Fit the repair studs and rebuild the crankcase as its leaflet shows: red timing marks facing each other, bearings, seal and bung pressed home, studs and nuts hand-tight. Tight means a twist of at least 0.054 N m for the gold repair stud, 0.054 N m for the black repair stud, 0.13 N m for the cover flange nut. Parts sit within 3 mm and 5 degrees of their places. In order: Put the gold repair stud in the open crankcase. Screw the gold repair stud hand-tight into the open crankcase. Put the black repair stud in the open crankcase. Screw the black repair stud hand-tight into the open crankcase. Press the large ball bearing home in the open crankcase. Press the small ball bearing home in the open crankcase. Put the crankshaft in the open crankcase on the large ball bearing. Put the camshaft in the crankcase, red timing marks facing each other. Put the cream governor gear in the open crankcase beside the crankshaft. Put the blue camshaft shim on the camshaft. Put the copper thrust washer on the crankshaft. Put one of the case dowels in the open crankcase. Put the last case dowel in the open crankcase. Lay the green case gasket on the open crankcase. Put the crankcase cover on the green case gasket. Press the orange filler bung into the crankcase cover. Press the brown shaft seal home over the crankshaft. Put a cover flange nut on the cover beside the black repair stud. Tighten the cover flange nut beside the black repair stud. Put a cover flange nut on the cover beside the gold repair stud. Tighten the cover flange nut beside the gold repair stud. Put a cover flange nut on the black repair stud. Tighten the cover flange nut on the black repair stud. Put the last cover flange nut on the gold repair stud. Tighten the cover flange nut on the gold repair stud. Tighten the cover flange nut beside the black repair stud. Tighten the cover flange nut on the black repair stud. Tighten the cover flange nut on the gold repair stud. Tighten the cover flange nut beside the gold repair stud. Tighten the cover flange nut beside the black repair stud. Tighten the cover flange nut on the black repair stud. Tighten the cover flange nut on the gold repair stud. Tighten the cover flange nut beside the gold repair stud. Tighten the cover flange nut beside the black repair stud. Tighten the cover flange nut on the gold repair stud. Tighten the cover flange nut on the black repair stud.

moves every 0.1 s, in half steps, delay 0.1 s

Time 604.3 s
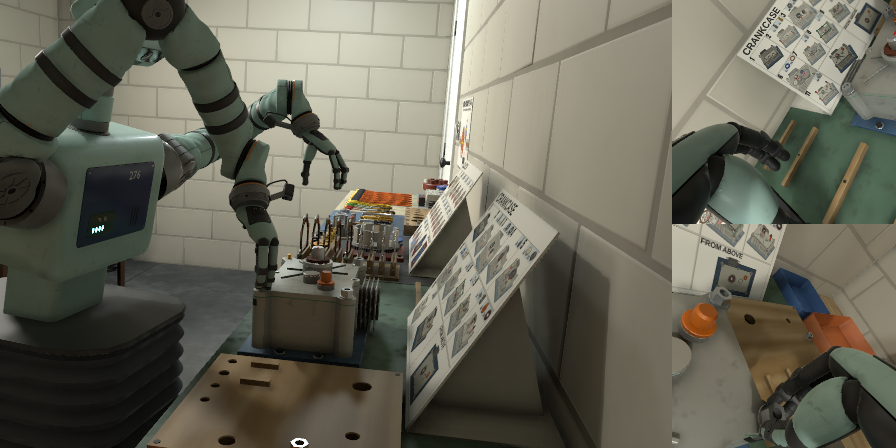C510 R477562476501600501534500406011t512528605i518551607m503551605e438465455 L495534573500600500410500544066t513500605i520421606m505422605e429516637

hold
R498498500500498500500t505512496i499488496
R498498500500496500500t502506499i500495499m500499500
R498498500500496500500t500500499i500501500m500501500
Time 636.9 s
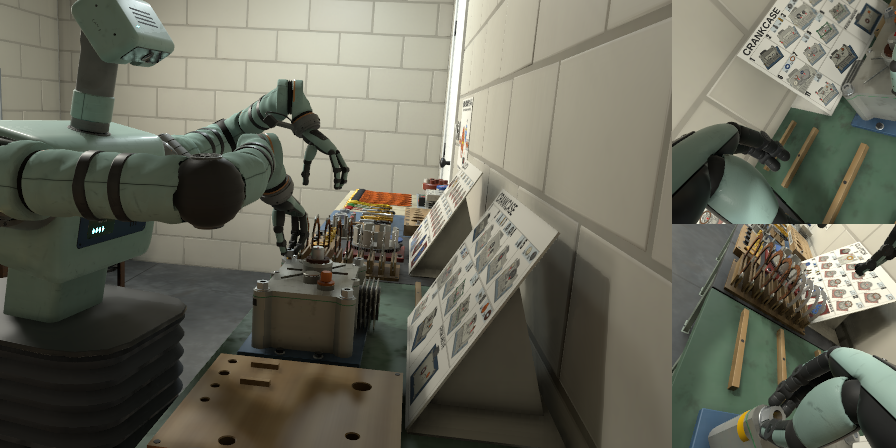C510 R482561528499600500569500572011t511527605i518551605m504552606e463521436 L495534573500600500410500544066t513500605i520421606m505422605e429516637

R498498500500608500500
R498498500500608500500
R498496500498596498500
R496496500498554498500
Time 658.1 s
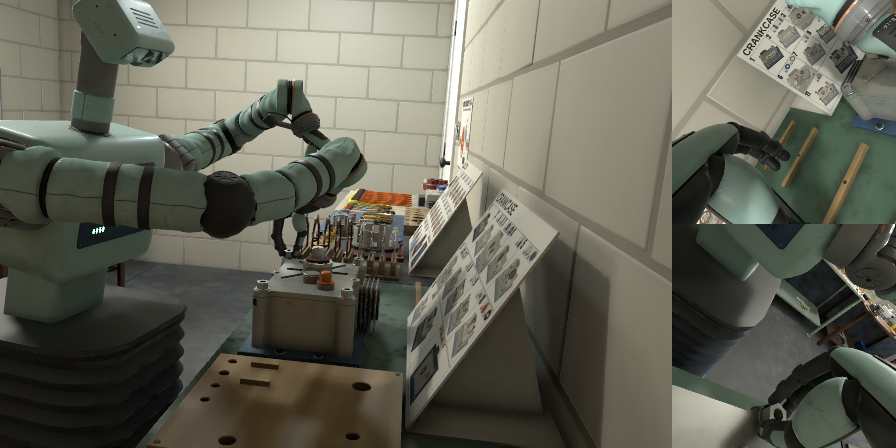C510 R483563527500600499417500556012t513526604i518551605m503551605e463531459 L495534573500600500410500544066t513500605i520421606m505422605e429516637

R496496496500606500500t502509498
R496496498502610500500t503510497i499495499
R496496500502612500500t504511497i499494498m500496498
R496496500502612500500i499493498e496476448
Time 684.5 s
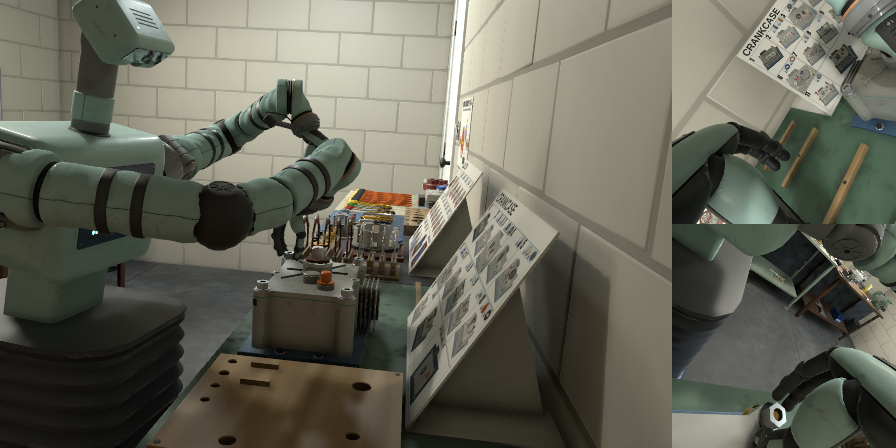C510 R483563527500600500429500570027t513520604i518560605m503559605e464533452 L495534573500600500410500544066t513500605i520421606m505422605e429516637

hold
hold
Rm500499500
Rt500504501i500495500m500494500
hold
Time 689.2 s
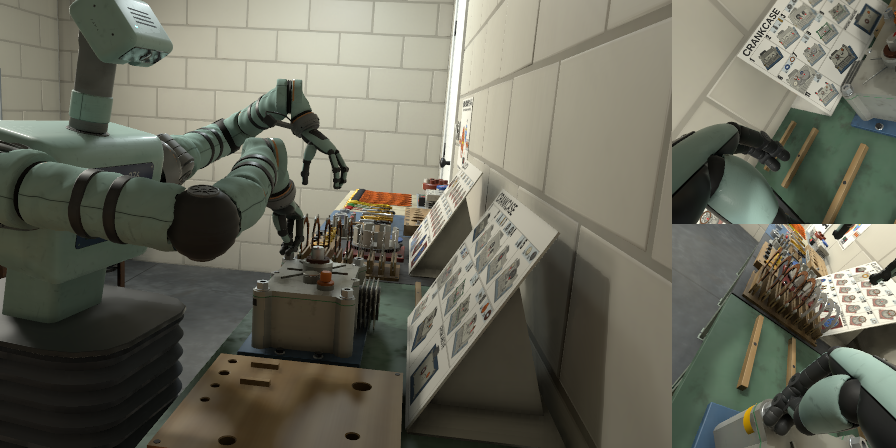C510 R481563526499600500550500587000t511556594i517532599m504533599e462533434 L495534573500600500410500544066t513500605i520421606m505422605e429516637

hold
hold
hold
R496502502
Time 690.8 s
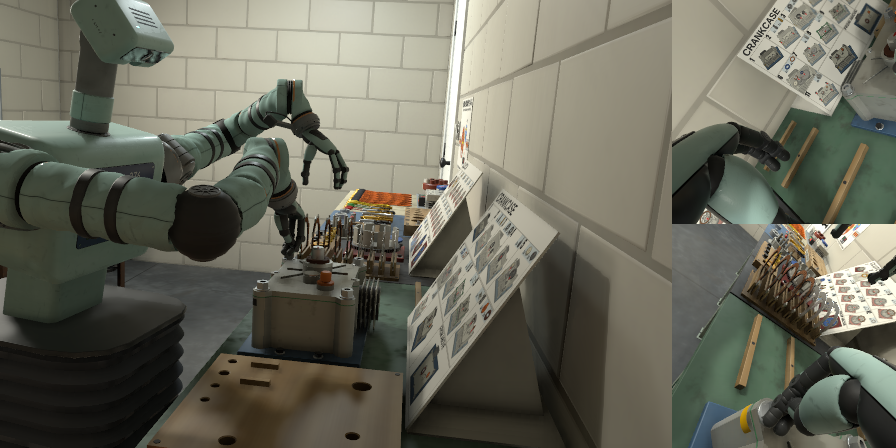C510 R482563526500600500550500587000t511556594i516531599m504533599e462533434 L495534573500600500410500544066t513500605i520421606m505422605e429516637

hold
hold
hold
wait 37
R496492502
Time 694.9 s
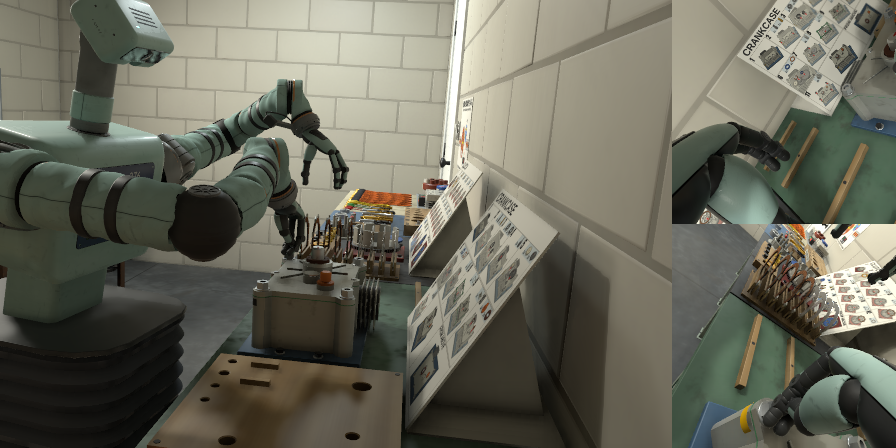C510 R482562526500600500550500587000t511556594i516531599m504533599e462533434 L495534573500600500410500544066t513500605i520421606m505422605e429516637

R494484504
R494486502
R496492498t503500500
hold
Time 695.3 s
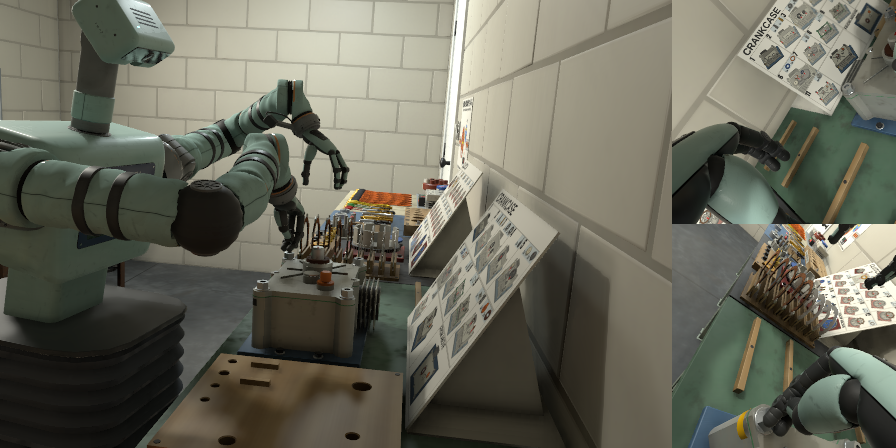C510 R482561527500600500550500587000t512556594i516531599m504533600e463531435 L495534573500600500410500544066t513500605i520421606m505422605e429516637

Ri500497498m500501501
hold
hold
hold
R498496498
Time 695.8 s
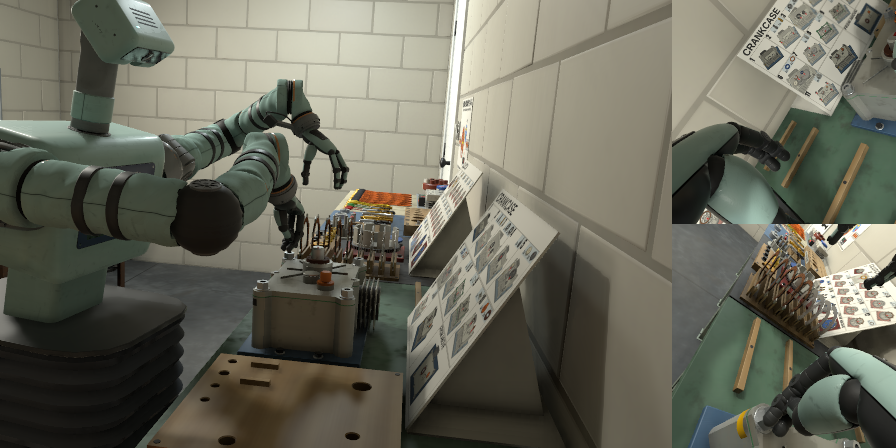C510 R482560527499600500550500587000t511556594i517532599m504532600e463531435 L495534573500600500410500544066t513500605i520421606m505422605e429516637

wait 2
R498498498
hold
Rt503497502i500500499m500503501
Rt502484508i501511504m499511504
Rt501469510i501521505m499521505
Rt500463511i501525506m499526506
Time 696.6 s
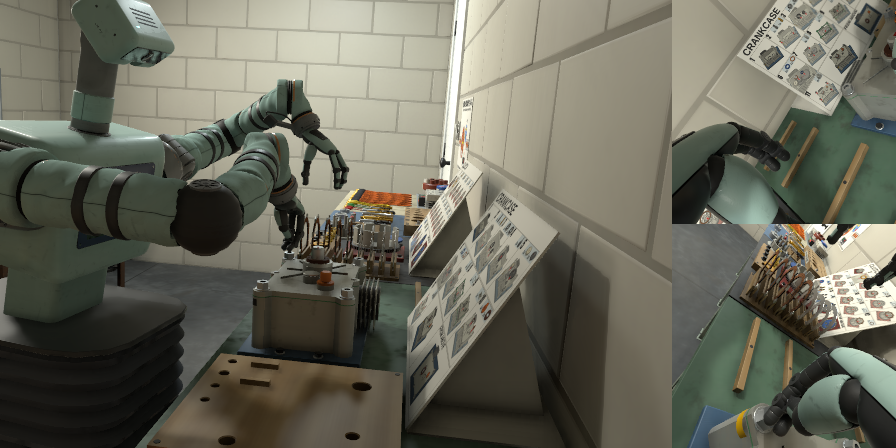C510 R482561527499600500550500587000t511556594i517533599m504533599e463531434 L495534573500600500410500544066t513500605i520421606m505422605e429516637

Rm499525507
Rt500466512i501524507
Rt499465513
Ri501523506
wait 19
Rt500465512
hold
Rm499524510
Rt499465513
Rt499464513
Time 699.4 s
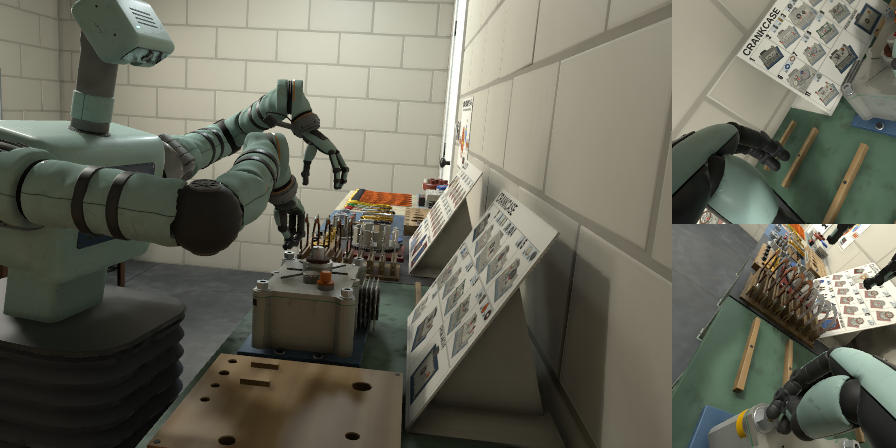C510 R482561527499600500550500587000t512555592i517538599m504533594e463531434 L495534573500600500410500544066t513500605i520421606m505422605e429516637

Rm499524510
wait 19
R498496498500494500500
R498496498500484500500
R498496498500472500500
R498496498500460500500
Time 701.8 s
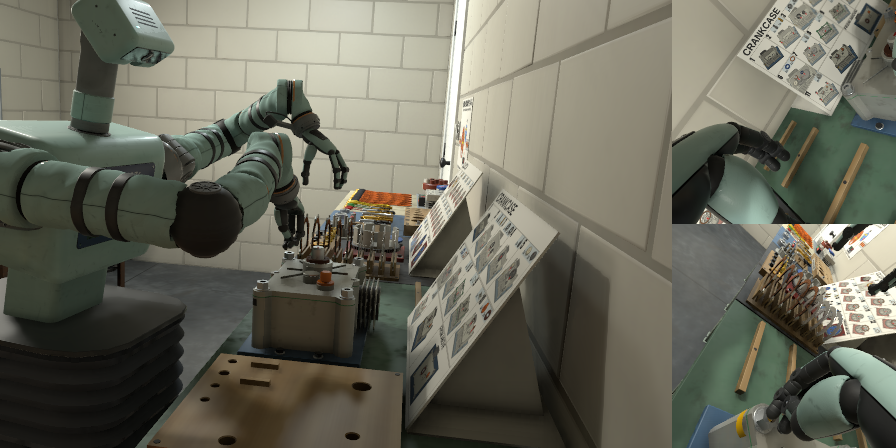C510 R482560527499600500542501591000t512555592i517538599m504533594e463532434 L495534573500600500410500544066t513500605i520421606m505422605e429516637

R498496500500454500500
R500498500502452500500e499526516
R498500498502456500500
R498504498500464500500
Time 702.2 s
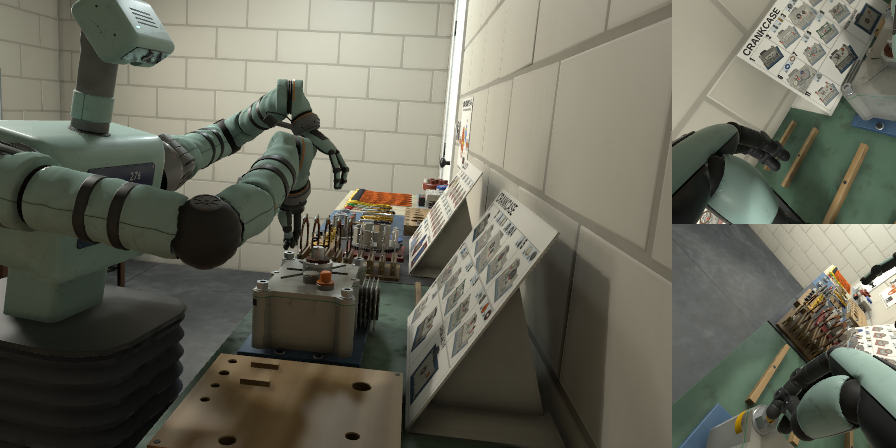C510 R482560527499600500508500600000t512555592i517538599m504533594e462536436 L495534573500600500410500544066t513500605i520421606m505422605e429516637

R498508498500476500500m499524511
R498508498m499523510
R498504498m499524511
Rt501483503i499510502m500511503
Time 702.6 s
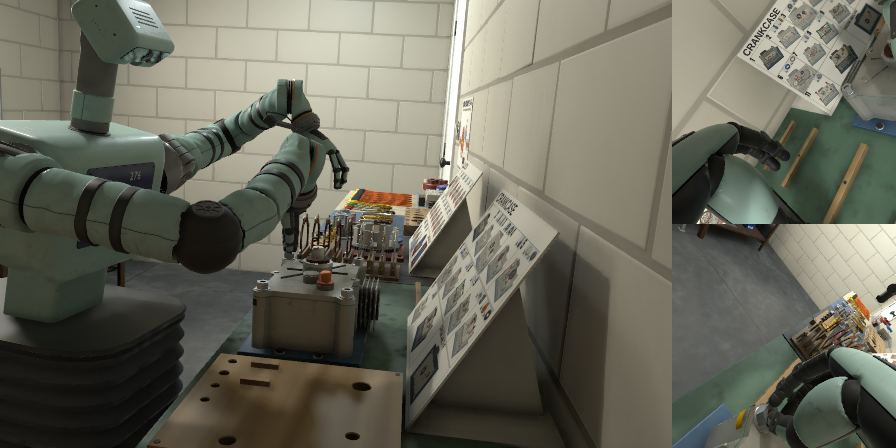C510 R482561527499600500493500600011t511530603i518555604m503552603e462538438 L495534573500600500410500544066t513500605i520421606m505422605e429516637

hold
R498498500i500501500m500503501
hold
R498496498500476500500
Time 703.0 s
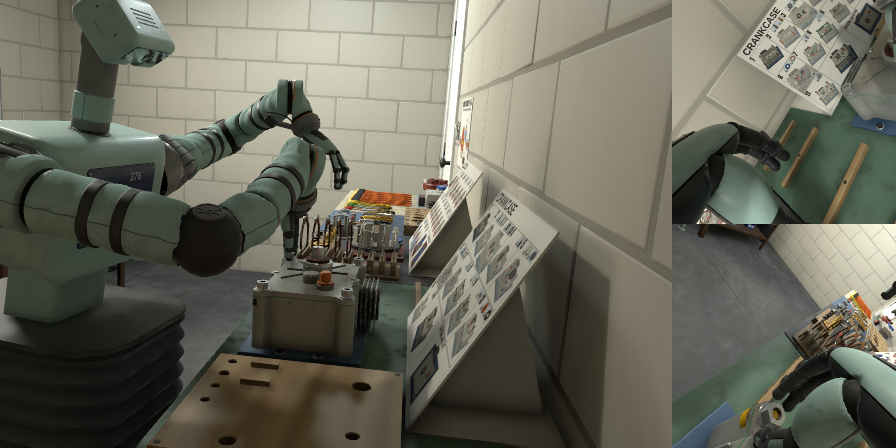C510 R483563527499600500494500600028t512519604i518560605m503559605e462539438 L495534573500600500410500544066t513500605i520421606m505422605e429516637

R498498498498434500500
R498498498500430498500
R498496500502464500500
R498496498500490500500
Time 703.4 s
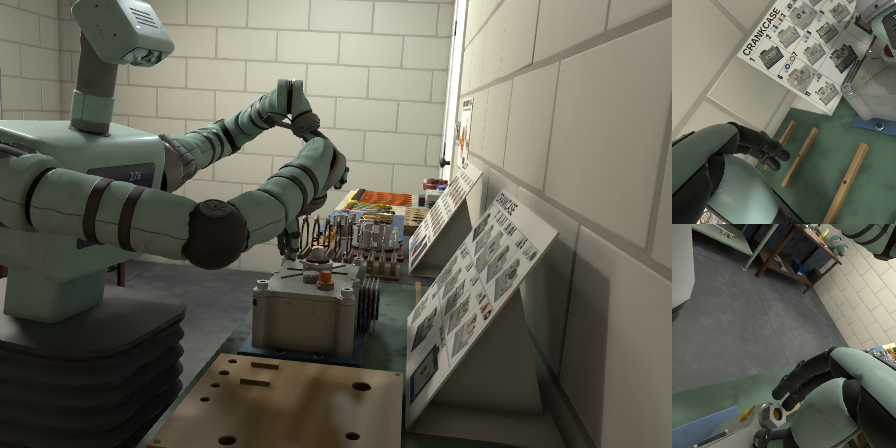C510 R483563527499600500457500590029t512519604i518560605m503560605e463538445 L495534573500600500410500544066t513500605i520421606m505422605e429516637

hold
hold
hold
Rt500503500i500499500m500497500
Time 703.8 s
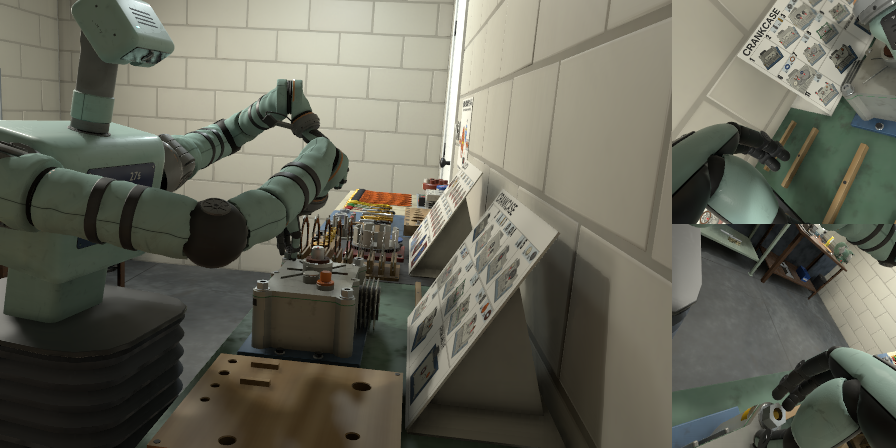C510 R483563527499600500455500589029t512519604i518560605m503560605e463538445 L495534573500600500410500544066t513500605i520421606m505422605e429516637

Rt500505500i500496500m500495500
Rm500495500
Rt500504500i500496500m500494500
Rt500504500i500496500m500494500
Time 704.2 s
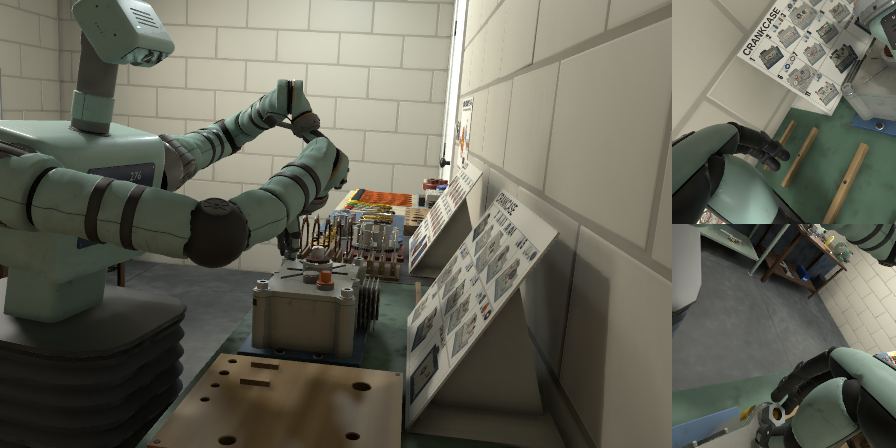C510 R483563527499600500455500589020t513523604i518557605m503555605e463538445 L495534573500600500410500544066t513500605i520421606m505422605e429516637

Ri500496500m500494500
Rt500504500i500496500m500494499
R496498498t500504500i500496500
Rt500504500i500495500m501499499
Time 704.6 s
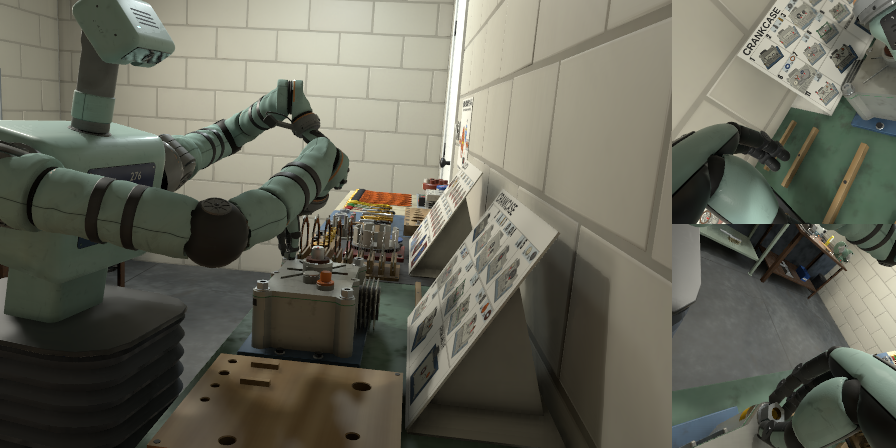C510 R483563527499600500455500589013t513526604i518553605m503550606e463538446 L495534573500600500410500544066t513500605i520421606m505422605e429516637

Rt500505500i499495500
Rt500505500i499494500
Rt500506500i499494500
Rt500507500i499498500
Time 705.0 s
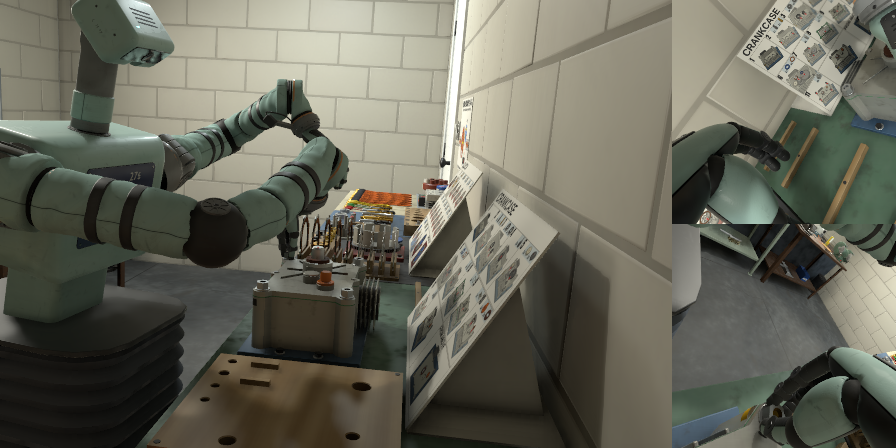C510 R483563526499600500455500589008t513529605i518549606m503551606e463538445 L495534573500600500410500544066t513500605i520421606m505422605e429516637

Rt500508499i499499499
Rt501508498i499493498m501496499
Rt501511496i499491497m501494498
hold
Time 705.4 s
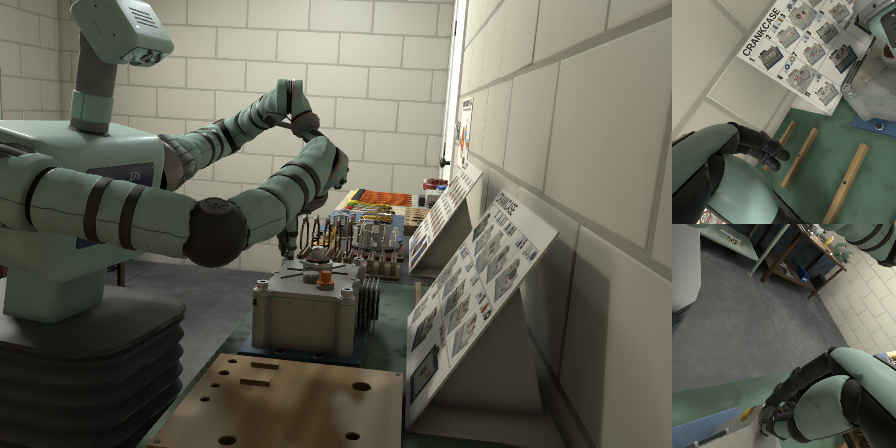C510 R482562526499600500455500589006t512531606i519548606m503551606e463538445 L495534573500600500410500544066t513500605i520421606m505422605e429516637

Rt501510497
Rt501510497i498493498
Rt502511496i498493498
Rt502512496
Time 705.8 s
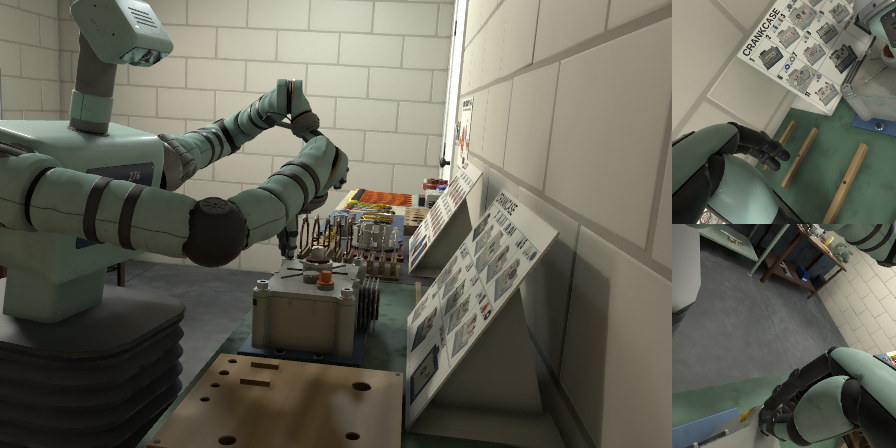C510 R482562527499600500455500589005t512531605i519545606m503551606e463538446 L495534573500600500410500544066t513500605i520421606m505422605e429516637

Rm501494498
hold
hold
hold
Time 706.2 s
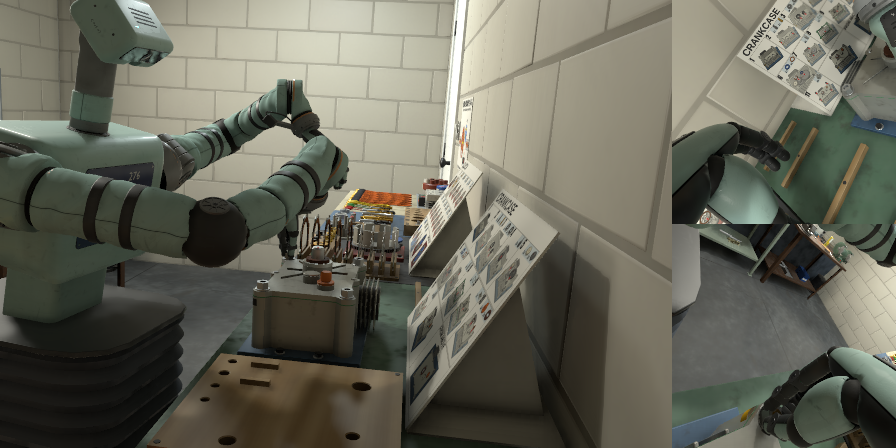C510 R482562526499600500455500589003t511532605i519545606m503550606e463538445 L495534573500600500410500544066t513500605i520421606m505422605e429516637

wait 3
Rt502509497i498494497m501496498
Rt502502499i499501499m501501499
Rt502492500i500510500m500507500
Rt502489500i500513500m500509500
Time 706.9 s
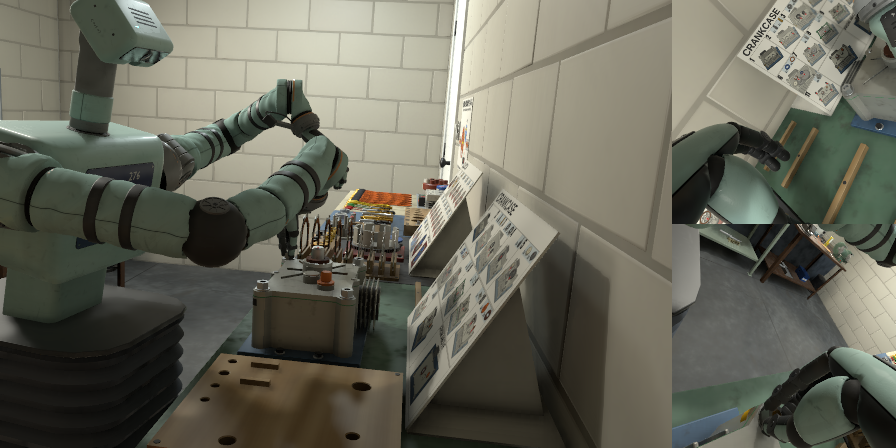C510 R482562526499600500455500589006t511530605i519546606m503551605e463538445 L495534573500600500410500544066t513500605i520421606m505422605e429516637

Ri500511500m501507500
Ri498507500
hold
hold
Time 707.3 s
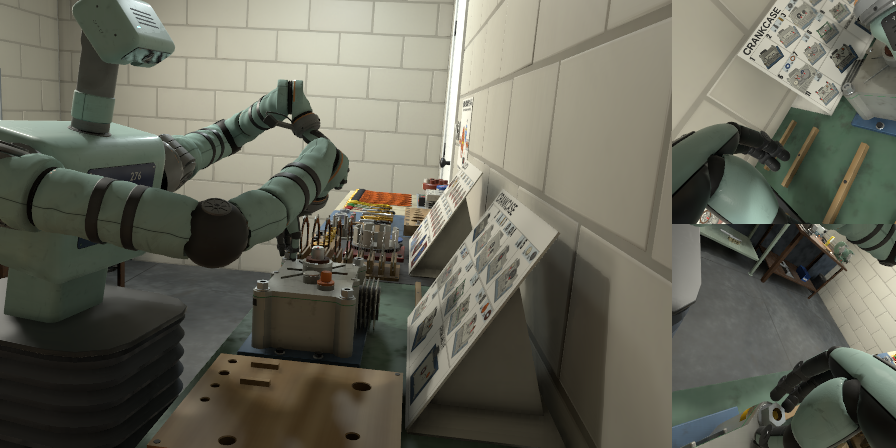C510 R483563527499600499455500589025t513521605i518558606m503559605e463538446 L495534573500600500410500544066t513500605i520421606m505422605e429516637

hold
hold
hold
hold
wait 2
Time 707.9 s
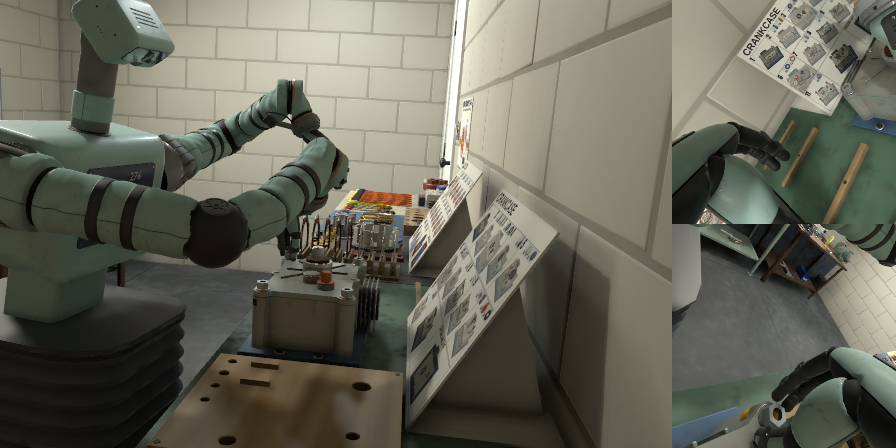C510 R483563527499600500455500589026t513520605i517559606m504559605e463538446 L495534573500600500410500544066t513500605i520421606m505422605e429516637

Rt500506500i500494500m500495500
hold
Ri500494500m500494500
Rt500508498i500494498m500497499
Rt500501500i500498500m500498500
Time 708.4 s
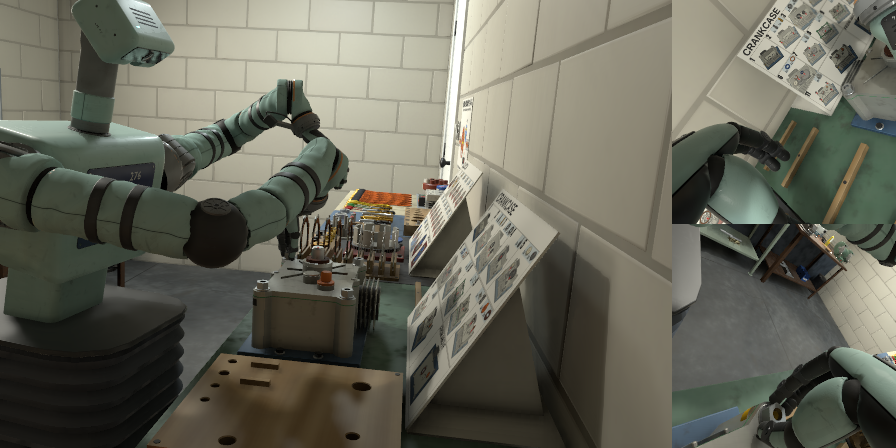C510 R483563527499600500455500589015t513526605i517554606m504554606e463538446 L495534573500600500410500544066t513500605i520421606m505422605e429516637

Ri500499500
hold
hold
hold
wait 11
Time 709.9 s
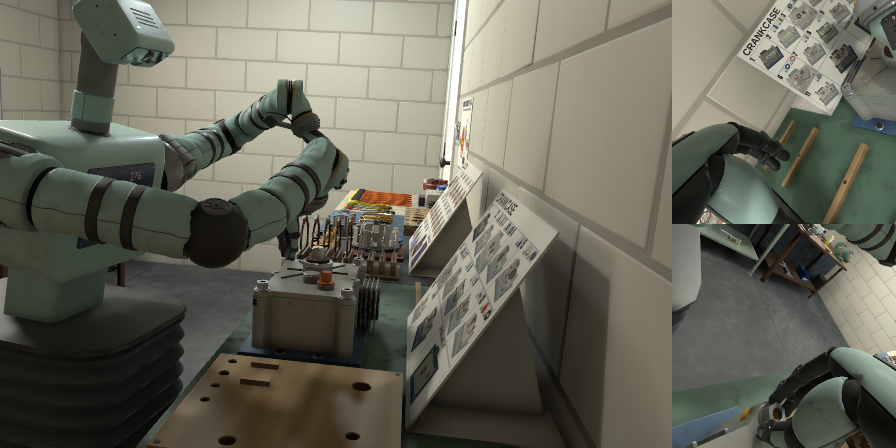C510 R483563527499600500455500589015t513526605i518553606m504552606e463538446 L495534573500600500410500544066t513500605i520421606m505422605e429516637

Rt500504499i500496499m500498499
Rt501511497i500492498m500496498
Rt500504499i500497499m500498499
Rt501508498i500494498m500497499
Rt502513496i499491497m500496499
Rt502516494i499488496m500495498
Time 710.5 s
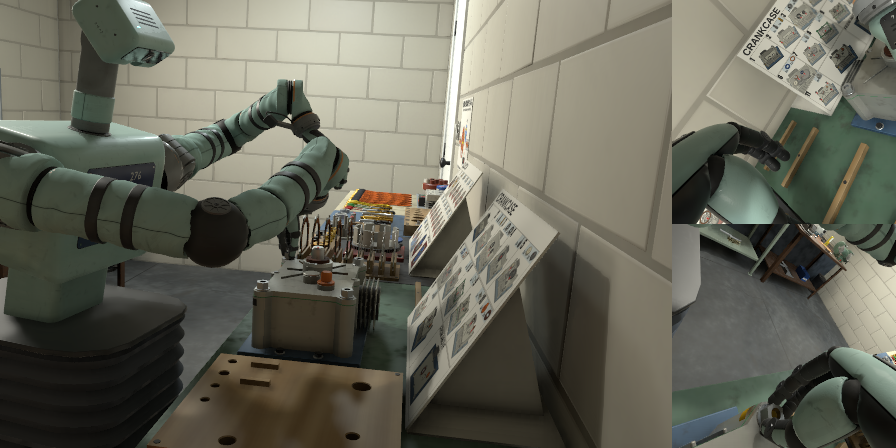C510 R483563527499600500455500589009t512529604i518551605m503550605e463538446 L495534573500600500410500544066t513500605i520421606m505422605e429516637

hold
Rt502512496i500491497m501497499
Rt503510497i500492497m501498499
Rt502504499i500496499
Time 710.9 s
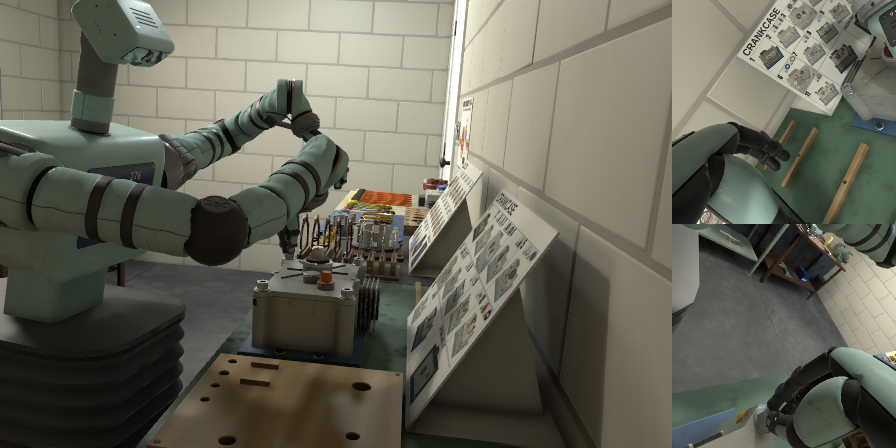C510 R482561527499600500455500589000t512538601i518546603m503548604e463537446 L495534573500600500410500544066t513500605i520421606m505422605e429516637

Rt501489504i500505502m500503501
hold
R498498498500500500500
Rt501491503
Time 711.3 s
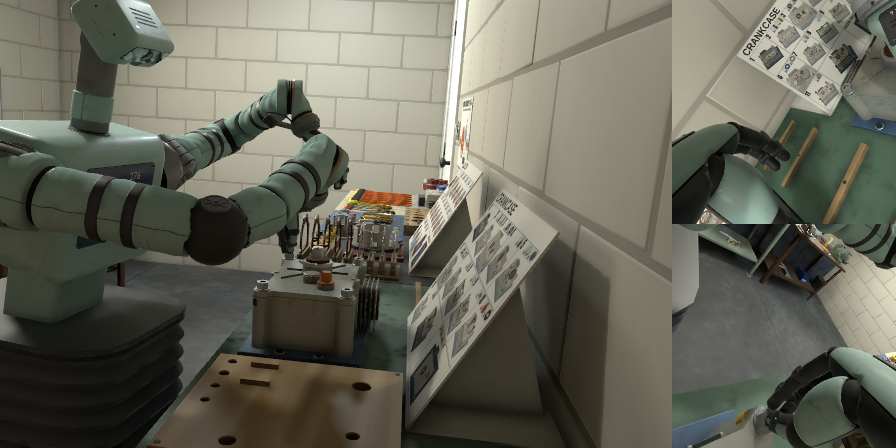C510 R482561527499600500455499589002t512536602i518550605m503550605e463537446 L495534573500600500410500544066t513500605i520421606m505422605e429516637

R500500496
hold
Rt500499500
hold
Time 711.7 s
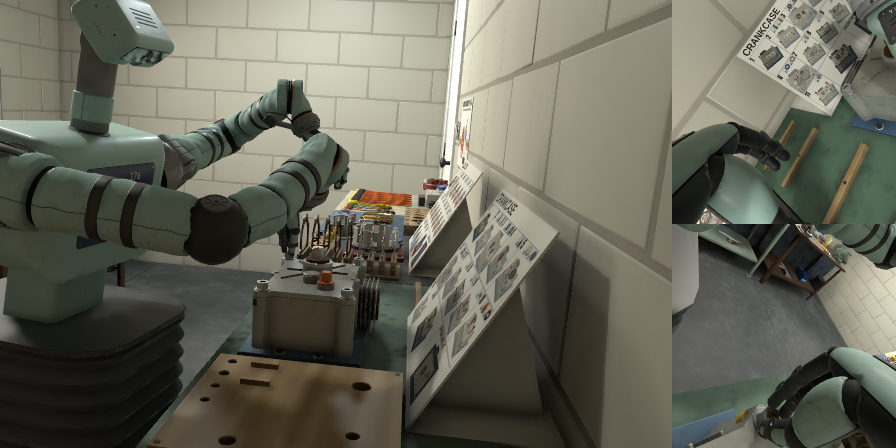C510 R483561527499600500455499589011t513527605i518551605m503550605e463537446 L495534573500600500410500544066t513500605i520421606m505422605e429516637

hold
Rt500501500
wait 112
Rt500499500i500501500m500501500
Rt500493500i500507500m500507500
Rt500491500i500509500m500509500
hold
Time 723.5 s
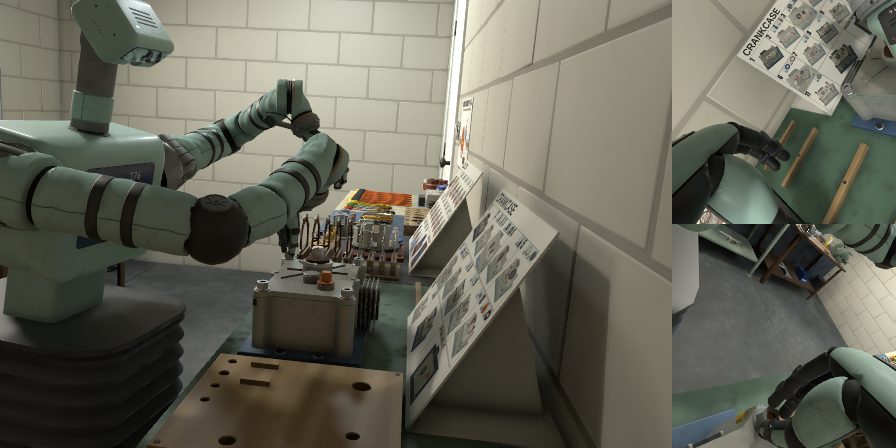C510 R483561527499600500455500589013t512527604i518552605m503552605e463537446 L495534573500600500410500544066t513500605i520421606m505422605e429516637

hold
hold
hold
hold
R498498500
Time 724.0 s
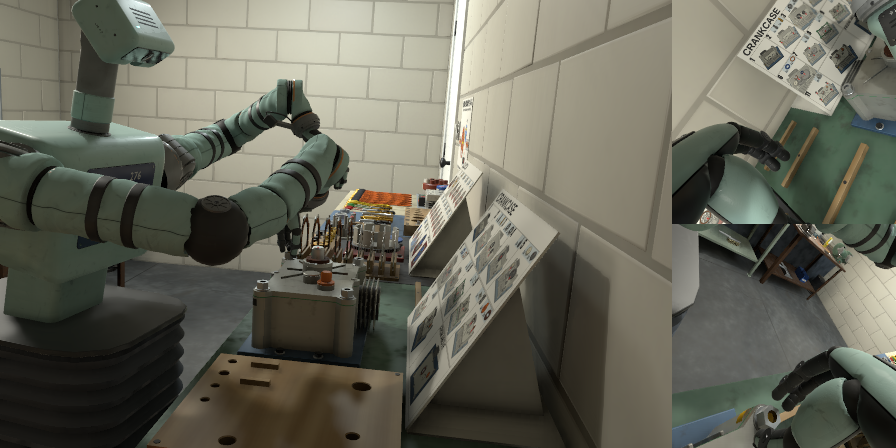C510 R483561527499600500455499589028t512519604i518560606m503560605e463537446 L495534573500600500410500544066t513500605i520421606m505422605e429516637

R498502500
R496508498
R496506498
R496500498
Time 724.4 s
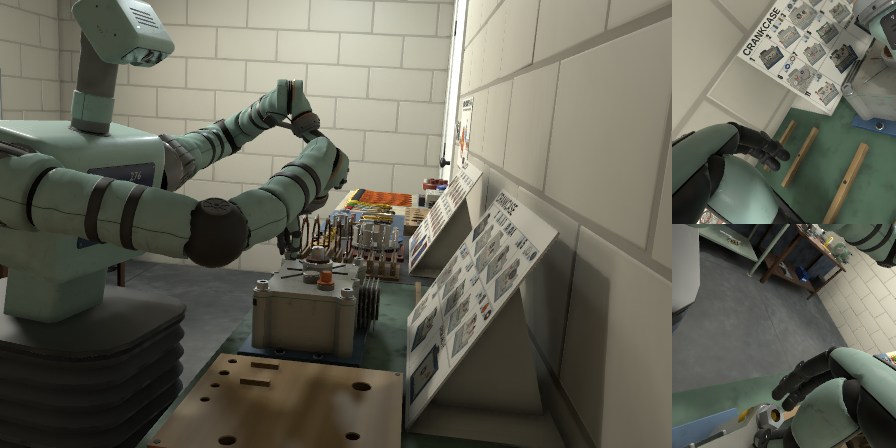C510 R483563527499600500455499589028t512519604i518560606m503560605e463538446 L495534573500600500410500544066t513500605i520421606m505422605e429516637

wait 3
Lt507496501i500496499m500499500
Lt532478498i501486496m500489500
Lt547455486i502470486m500473497
R498498498498500498500 Lt540437470i502467482m499457485
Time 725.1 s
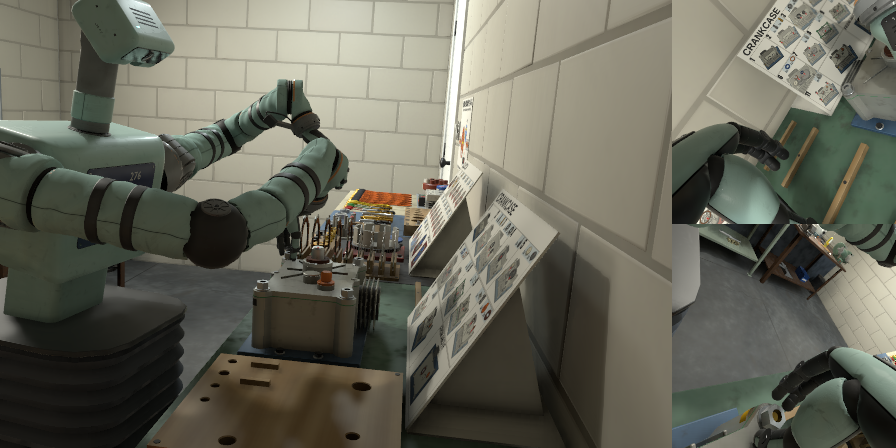C510 R482563527499600500455499589028t512519604i518560606m503560605e463538446 L495534573500600500410500544065t522496606i520417605m505419605e429516637

Lt509432460i502473480m498462482
R496496498500500500500 Lt488450468i501485487m499477484
Lt487474482
Lt490492496i498503503m500501500
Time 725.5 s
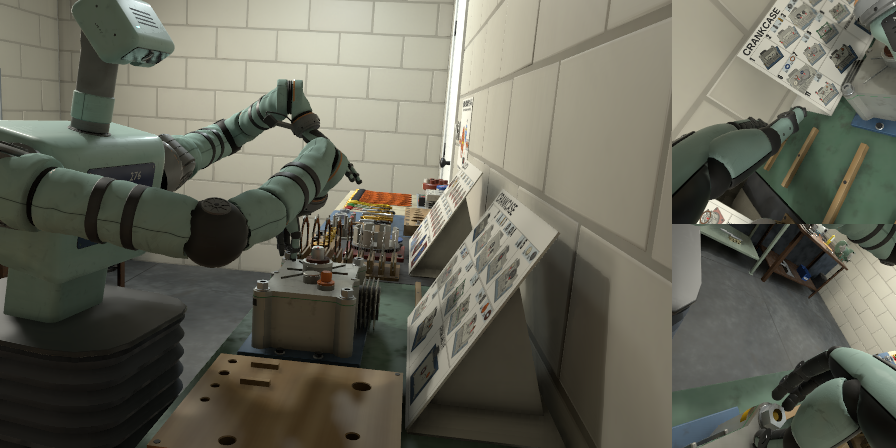C510 R482563527499600499455500589028t512519604i518560606m503560605e463538446 L495534573500600500410500544032t559423569i523382585m504375590e429516637

Lt496506505i493525519m499520513
Lt492519510i492552525m499565514
Lt484531509i494569517m501584484
Lt475538500i497554506m502566464
